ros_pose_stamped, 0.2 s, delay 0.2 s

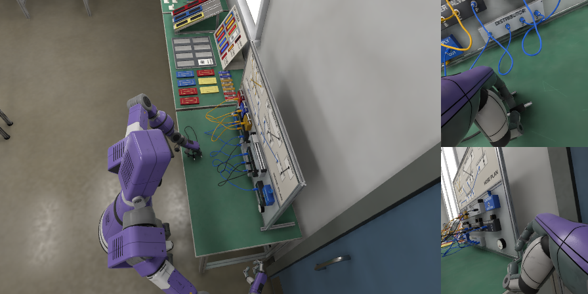R 475 -264 120, -10 86 -50, 80 37 47, 12, tips 18 28 106, 18 66 108, 6 43 74, -10 40 66. L 300 420 12, 3 -21 -98, -100 -6 -2, 1, tips 18 -35 106, 19 -56 108, 6 -46 62, -11 -43 56. Base. Camera 167 -446 1576, 17 50 -85, 98 -19 8
right_pose: {position: {x: 0.4750, y: -0.2644, z: 0.1199}, orientation: {x: -0.369, y: -0.784, z: -0.423, w: 0.265}}
right_gripper: {position: 0.0118}
right_thumb: {thumb_x: 0.0176, thumb_y: 0.0280, thumb_z: 0.1061}
right_index: {index_x: 0.0177, index_y: 0.0662, index_z: 0.1078}
right_middle: {middle_x: 0.0065, middle_y: 0.0433, middle_z: 0.0738}
right_ring: {ring_x: -0.0100, ring_y: 0.0399, ring_z: 0.0661}
left_pose: {position: {x: 0.2999, y: 0.4204, z: 0.0116}, orientation: {x: 0.725, y: -0.681, z: 0.082, w: 0.066}}
left_gripper: {position: 0.0010}
left_thumb: {thumb_x: 0.0179, thumb_y: -0.0346, thumb_z: 0.1062}
left_index: {index_x: 0.0186, index_y: -0.0557, index_z: 0.1080}
left_middle: {middle_x: 0.0061, middle_y: -0.0455, middle_z: 0.0623}
left_ring: {ring_x: -0.0107, ring_y: -0.0432, ring_z: 0.0558}
base: {forward: 0.0000, left: 0.0000, turn_left: 0.000}

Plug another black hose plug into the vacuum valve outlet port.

right_pose: {position: {x: 0.4750, y: -0.2644, z: 0.1196}, orientation: {x: -0.369, y: -0.784, z: -0.423, w: 0.265}}
right_gripper: {position: 0.0120}
right_thumb: {thumb_x: 0.0176, thumb_y: 0.0279, thumb_z: 0.1061}
right_middle: {middle_x: 0.0065, middle_y: 0.0432, middle_z: 0.0732}
right_ring: {ring_x: -0.0100, ring_y: 0.0398, ring_z: 0.0655}
left_pose: {position: {x: 0.2974, y: 0.3890, z: 0.0121}, orientation: {x: 0.714, y: -0.692, z: 0.081, w: 0.068}}
left_gripper: {position: 0.0003}
left_thumb: {thumb_x: 0.0181, thumb_y: -0.0410, thumb_z: 0.1028}
left_index: {index_x: 0.0196, index_y: -0.0498, index_z: 0.1045}
left_middle: {middle_x: 0.0060, middle_y: -0.0454, middle_z: 0.0628}
left_ring: {ring_x: -0.0103, ring_y: -0.0429, ring_z: 0.0563}
